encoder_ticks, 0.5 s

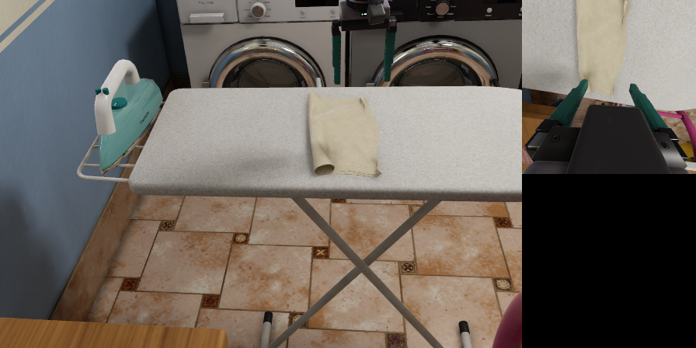R joints -48 47 6 77 -23 66 30, 656 441 1033, 0 0 -100, 10 -99 0, 80. Camera -301 474 1554, 78 14 -62, 12 -99 -8
1507,2585,2113,2919,1788,2800,2391,80

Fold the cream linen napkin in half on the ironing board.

done
